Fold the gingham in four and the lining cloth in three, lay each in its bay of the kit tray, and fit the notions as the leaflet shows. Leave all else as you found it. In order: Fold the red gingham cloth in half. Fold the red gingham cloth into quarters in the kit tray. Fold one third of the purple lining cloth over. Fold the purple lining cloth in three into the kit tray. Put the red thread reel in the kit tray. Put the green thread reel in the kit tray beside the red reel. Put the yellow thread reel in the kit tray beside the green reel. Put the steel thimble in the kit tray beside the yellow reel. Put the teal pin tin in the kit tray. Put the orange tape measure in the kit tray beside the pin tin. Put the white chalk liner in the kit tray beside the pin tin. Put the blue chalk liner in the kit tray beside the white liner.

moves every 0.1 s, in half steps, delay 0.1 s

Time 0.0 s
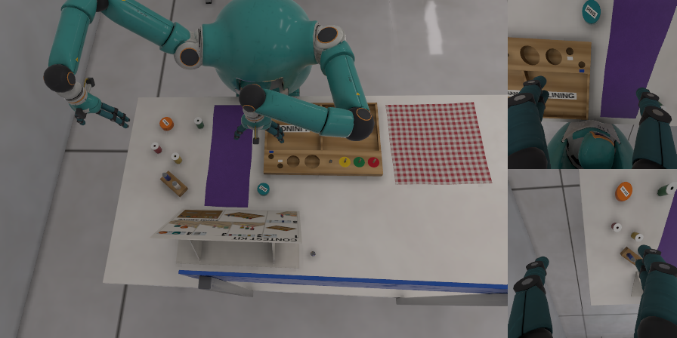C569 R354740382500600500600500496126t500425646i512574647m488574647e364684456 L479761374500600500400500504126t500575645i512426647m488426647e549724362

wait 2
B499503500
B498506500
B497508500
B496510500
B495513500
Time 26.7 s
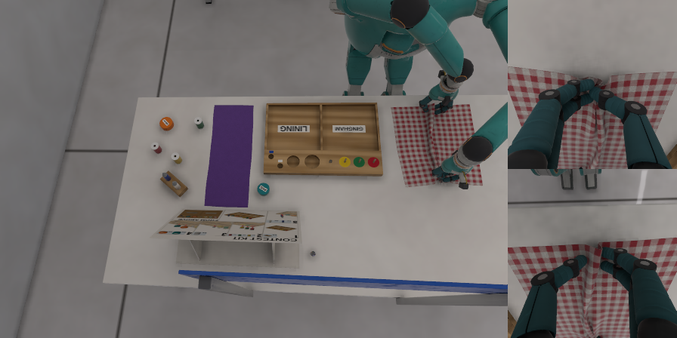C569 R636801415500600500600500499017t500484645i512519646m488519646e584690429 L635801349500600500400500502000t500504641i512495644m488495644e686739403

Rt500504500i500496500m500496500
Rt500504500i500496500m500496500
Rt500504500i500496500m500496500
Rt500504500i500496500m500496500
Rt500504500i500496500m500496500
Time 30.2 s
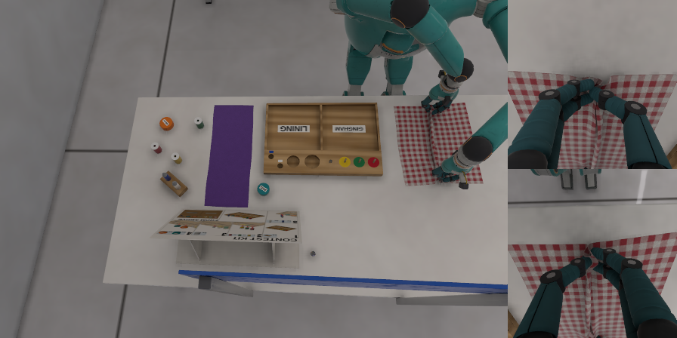C569 R636800415500600500600500499000t500493646i512505647m488506647e584690429 L635801349500600500400500502000t500504641i512495644m488495644e686739403

L500488498
L500488498
L500486500
L500488500
L500492498
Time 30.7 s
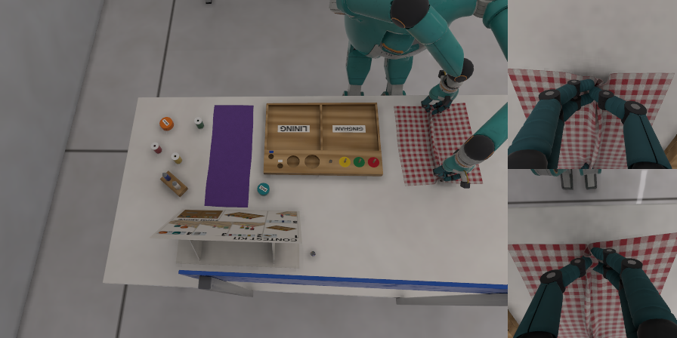C569 R636800415500600500600500499000t500493646i512505647m488506647e584690429 L635798349500600500400500502000t500504641i512495644m488495644e686738403

hold
hold
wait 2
R500494500 L500496500
R500484500 L500488500
R502476500 L500480500
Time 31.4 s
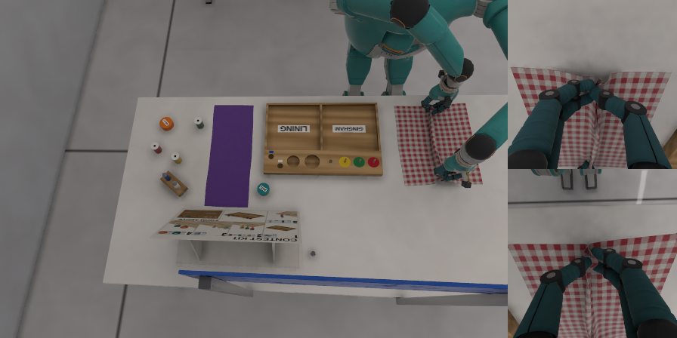C569 R636800415500600500600500499000t500493646i512505647m488506647e584690429 L635797349500600500400500502000t500504641i512495644m488495644e686737403

R502470502 L500478500
R502468502 L500478500
R502466500 L502476498
R502468500 L502476498
R504466500 L502474498
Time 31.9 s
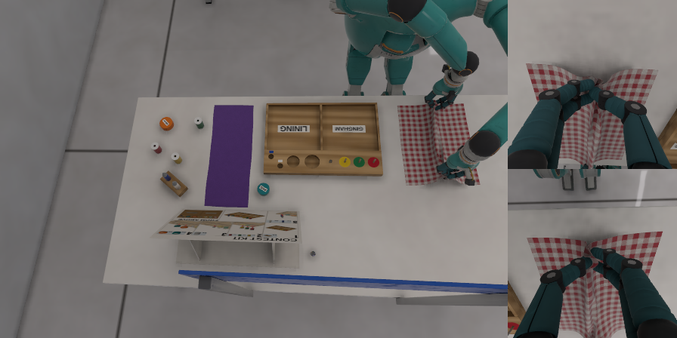C569 R636792416500600500600500499000t500493646i512505647m488506647e581685431 L635791349500600500400500502000t500504641i512495644m488495644e686734403

R506466501 L502472500
R506466501 L502472500
R504468502 L504472500
R504468502 L504470500
R506468499 L504470500
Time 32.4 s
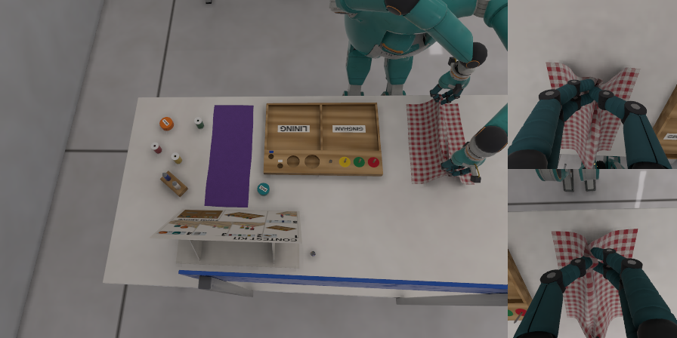C569 R638783416500600500600500499000t500493646i512505647m488506647e579682433 L636783348500600500400500502000t500504641i512495644m488495644e685731404

R506468501 L504472498
R506468501 L506470497
R506466499 L506468499
R508466499 L508466499
R508470501 L508468499
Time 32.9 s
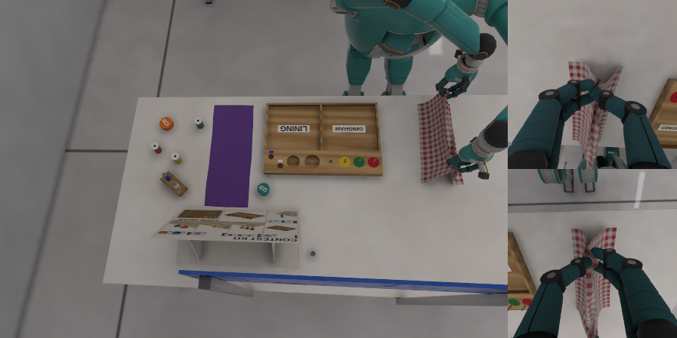C569 R639773416500600500600500499000t500493646i512505647m488506647e577679435 L637775348500600500400500502000t500504641i512495644m488495644e685726404

R508472501 L508468499
R510472501 L510468499
R508476499 L508472499
R506480499 L508476499
R506484499 L506482499
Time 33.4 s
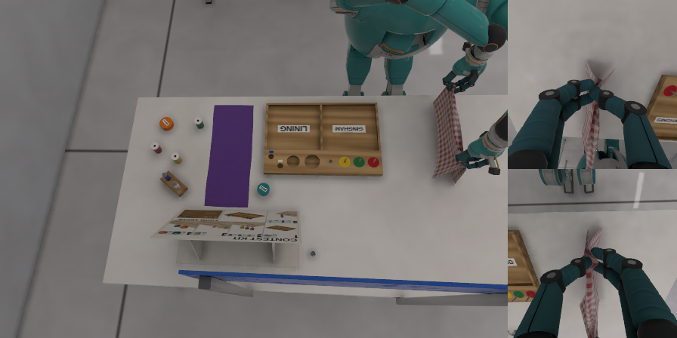C569 R642766416500600500600500499000t500493646i512505647m488506647e577677437 L639766348500600500400500502000t500504641i512495644m488495644e686722405

R504488502 L504488500
R502494502 L502494500
hold
hold
Li500518490
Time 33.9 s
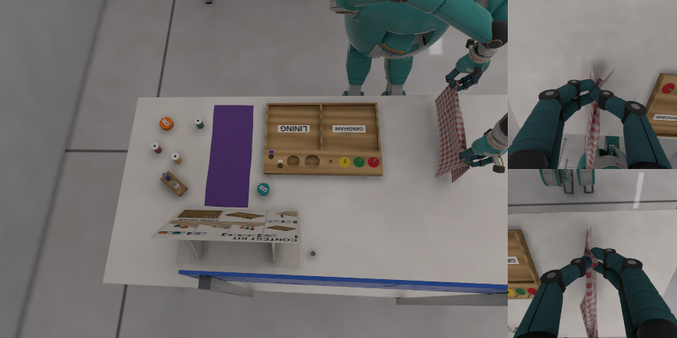C569 R642763416500600500600500499000t500493646i512505647m488506647e577676438 L640763348500600500400500502000t500504641i512495644m488495644e686721405

hold
hold
hold
hold
hold
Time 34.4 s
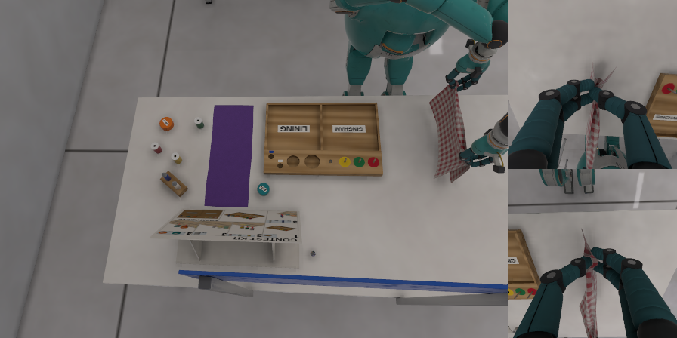C569 R642763416500600500600500499000t500493646i512505647m488506647e577676438 L640763348500600500400500502000t500504641i512495644m488495644e686721405

hold
hold
hold
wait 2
R500502500
R496506500 L496506500
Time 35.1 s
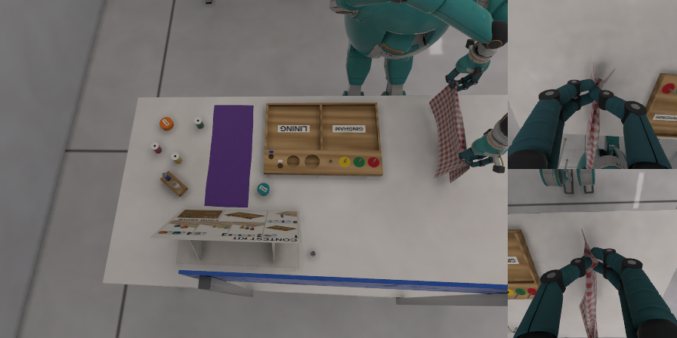C569 R642763416500600500600500499000t500493646i512505647m488506647e577676438 L640763348500600500400500502000t500504641i512495644m488495644e686721405

R490510501 L490512501498500500500
R486514501 L486518503
R482518504 L482520504498500500500
R478518504 L480520504498500498500
R476516502500500498500 L480518504498500498500
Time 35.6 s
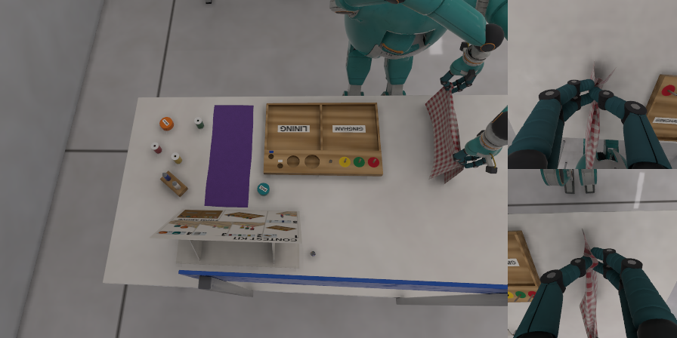C569 R639767416500600500600500499000t500493646i512505647m488506647e575676437 L637767349500600499400500502000t500504641i512495644m488495644e685722405

R476514502500500496500 L476516502498500498500
R474512502500500496500 L474514502498500496500
R472510503500500496500 L474512504499500494500
R472508505499500494500 L472510505499500494500
R472510505501500494500 L472510505498500496500
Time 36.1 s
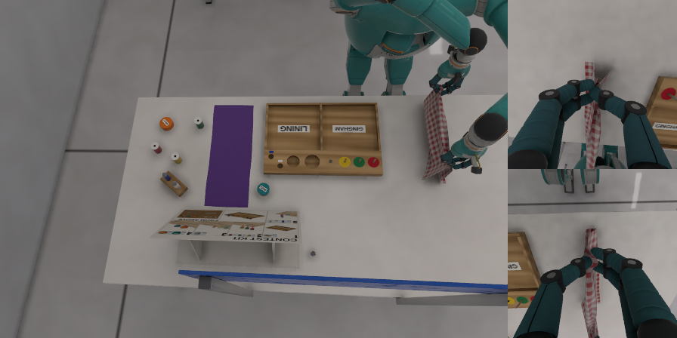C569 R632770417504600500600496499000t500493646i512505647m488506647e569675437 L630771350504600498400504502000t500504641i512495644m488495644e681724404

R474512504502500496500 L474510504498500496500
R474512504500500496500 L474512502497500494500
R474512502499500494500 L474512500499500494500
R474514502499500494500 L474514502499498494500
R476516502500500496500 L476516502497500494500
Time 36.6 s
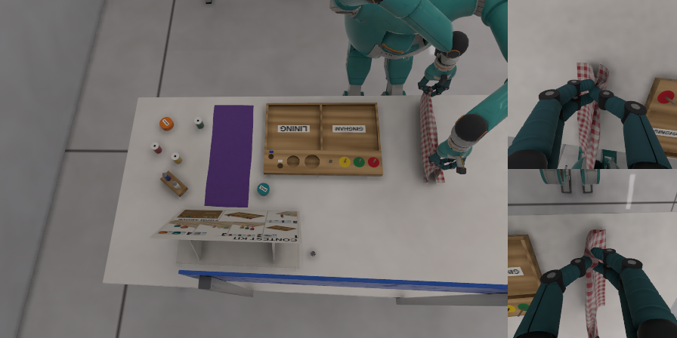C569 R625774418509600500600491499000t500493646i512505647m488506647e561674436 L623774350509600496400509502000t500504641i512495644m488495644e673725403

R478516502500500496500 L476516502498500496500
R478518502502500496500 L478514502498500496500
R476518502501500494500 L476518504497500494500
R476518502499500494500 L476518502497500494500
R478518504500500496500 L476518502497500494500
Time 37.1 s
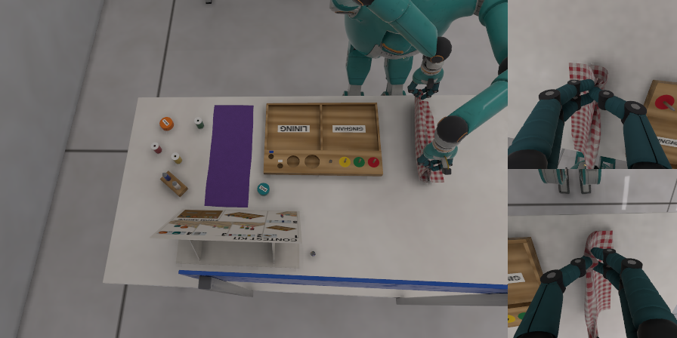C569 R619778418514599500599486499000t500493646i512505647m488506647e555674435 L617779351514599494401514501000t500504641i512495644m488495644e666727403

R480518502500500496500 L478520504
R480518502499500494500 L480520502500498496500
R478518500499500494500 L480520502499500494500
R476520500500500496500 L478518502497500494500
R478520502500500496500 L478518500497500494500
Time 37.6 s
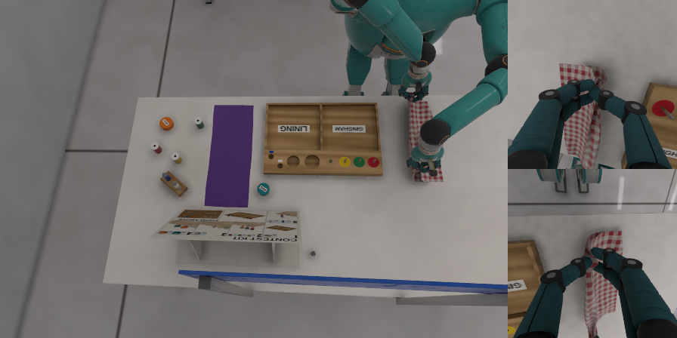C569 R613783419519598500598481499000t500493646i512505647m488506647e550675435 L611784352519598493402519501000t500504641i512495644m488495644e658729403

R480520504499500494500 L480520500497500494500
R480520502499500494500 L480520500499500494500
R480522502501500494500 L480520500499500494500
R480522502501500494500 L480520502497500494500
R480522502500500496500 L480520502497500494500
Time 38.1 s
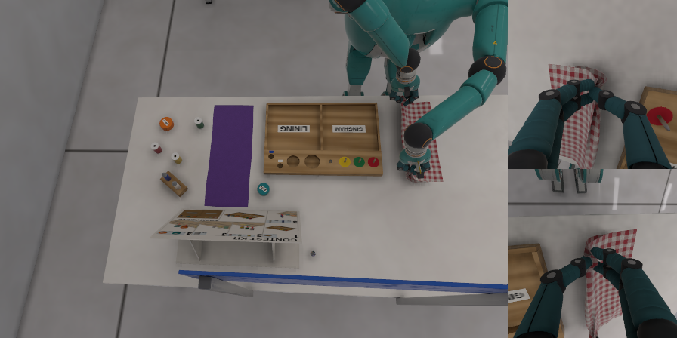C569 R607789419524597500597476499000t500493646i512505647m488506647e545677434 L605790352524597492403524500000t500504641i512495644m488495644e649732405

R482524502500500496500 L480522502500498496500
R482524504499500494500 L482522502500498496500
R482522502499500494500 L484522499499500494500
R484518499500500496500 L484520499497500494500
R486516501500500496500 L486518499498500496500
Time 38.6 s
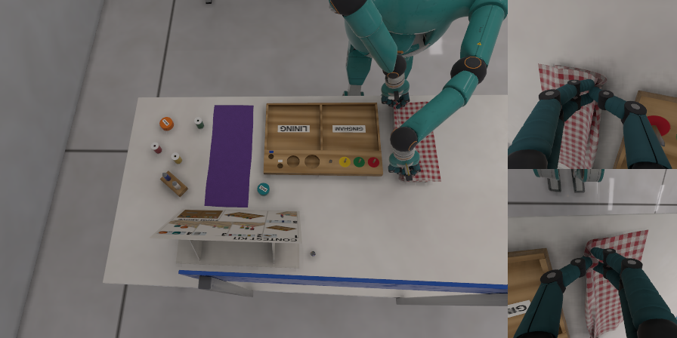C569 R602795420529596500596471499000t500493646i512505647m488506647e543679432 L601795352529595492404529499000t500504641i512495644m488495644e638736409

R490512501 L490514501500500496500
R494510501500500498500 L494510503
L496506500
hold
hold
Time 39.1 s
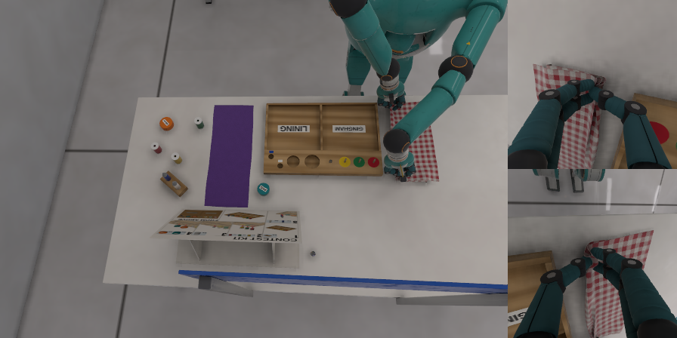C569 R600798420531595500595469499000t500493646i512505647m488506647e543680431 L599798352531595492405531499000t500504641i512495644m488495644e631739413

hold
hold
hold
R498500500t500506497i500495498m500495498 L496498502t500482489i500515492m500515492
R494498501t500495499i500506499m500506499 L494496503t500498497i500501498m500501498
R492498501t500483500i500518500m500518500 L492496501t500518503i500484502m500483502
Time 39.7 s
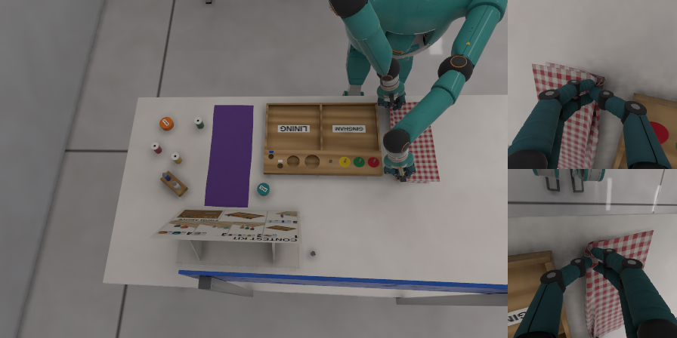C569 R600798420531595499595469499000t500493646i512506647m488506647e543680431 L598798352531595491405531499000t500504641i512495644m488495644e630739413

R492498499t500479500i500522500m500522500 L492498501t500525504i500478503m500477503
R494496499t500483500 L494498501t500525505i500478503m500477503
R496494500 L496496500t500513502i500488501m500488501
R496490502 L496490500t500504500
R496486502 L494484503i500499500
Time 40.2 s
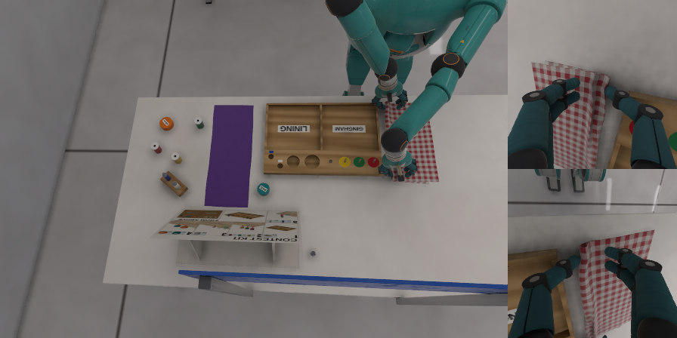C569 R599797420531595499595469499038t500472645i512527647m488527647e540680432 L597797353531595491405531499040t500529646i512473647m488472647e626739416

R494478501500500504500 L492476501500500504500
R494470499501500508500e477494512 L492468501501500508500
R499460494501500512500 L498460500501502512500
R505454491499500516500e493490513 L506454501504500518500
R509450489500496520500e499496506 L517450507506496522500
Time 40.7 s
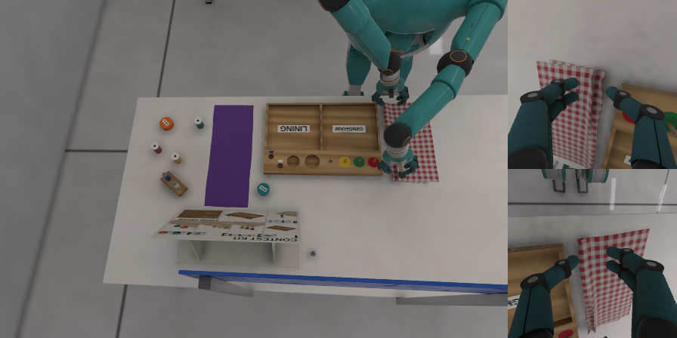C569 R597790419526597500597474499040t500471645i512528647m488528647e535678435 L595790353526596491403526500041t500529645i512472646m488472647e631734413

R513450489500490524500e508500497 L525448508506492522500
R515454487500486524500e517504490 L535452509506488524500
R517460486500484522500e521504488 L539460511508484523500
R513468491499486516500e519506490 L535472507508486517500
R508480495499490510500 L524482504505490512500
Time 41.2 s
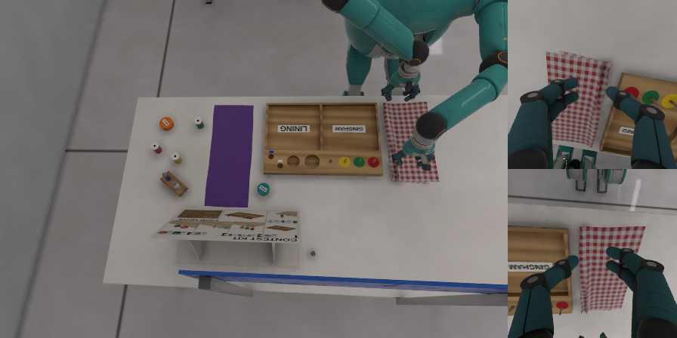C569 R600777416505600501600495508040t500471645i512528647m488528647e538677435 L602777355505600497400505492041t500529645i512472646m488472647e656727404

R504490498499494506500e508502495 L512492503
L504498500502498502500
hold
hold
R493502493500492500500t500496500i500504500m500504500e483514489 L511500507500492500500t500505500i500495500m500495500
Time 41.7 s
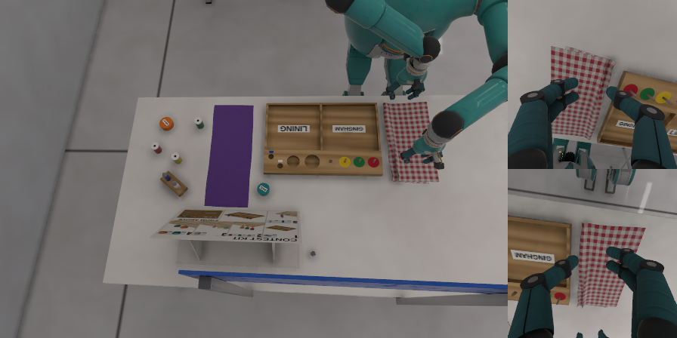C569 R601774415500600500599500514040t500471645i512528647m488528647e540678434 L605775356500600500401500487041t500529645i512472646m488472647e662726403

R486502483500484500500t500495500i500505500m500505500e470528481 L523500514500484500500
R482502478500476500500 L534502517500476500500i500496500m500496500
R482502474500472500500 L540502520500470500500
R483502471500470500500 L542500522500468500500
R484504473500468500500 L538502523502470500500
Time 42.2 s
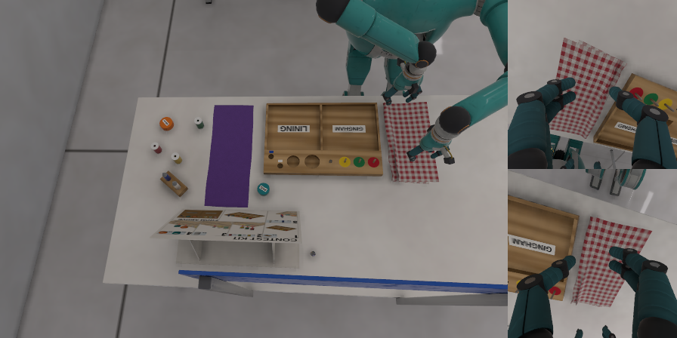C569 R598774411500600500595500530049t500466645i512533647m488533647e534683430 L612775359500600500405500470049t500534645i512467646m488467647e672726403

R488502473500468500500 L534504523502470500500
R492504475500470500500 L530504523500468500500e541494504
R496504474500470500500 L526504522500468500500
R498504474500468500500 L522504520502470500500
R499506472500468500500 L518506522502470500500
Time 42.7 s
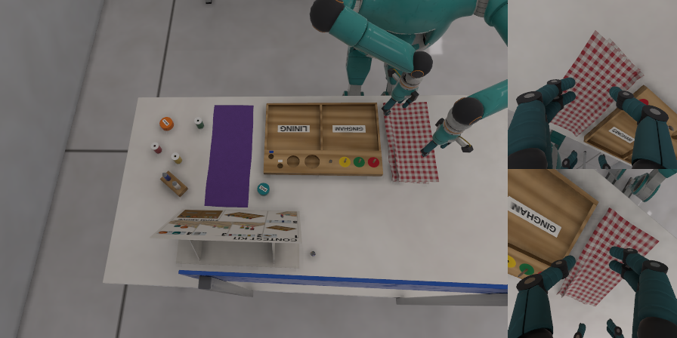C569 R595775404500600500582500557050t500466645i512533647m488533647e530689428 L621776366500600499418500443050t500534645i512467646m488467647e685726404

R503508472500470500500 L516506523500470500500
R506508473500470500500 L516506523500470500500
R508508473498468500500 L514508525502468500500
R510510473498470500500 L512510523502468500500
R510510473500470500500 L510512521500470500500
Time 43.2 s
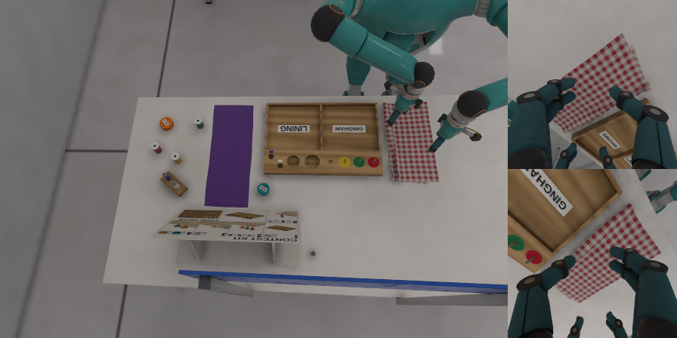C569 R596777396500600500562500579050t500466645i512533647m488533647e531694424 L625777372500600500438500422050t500534645i512467646m488467647e692726406

R508512475500470500500 L510512519500470500500
R508512477500468500500 L508512519500468500500
R508514481500468500500 L506512520500468500500
R508516481500470500500 L504514518502470500500
R508518481498470500500e511514489 L501518516502470500500
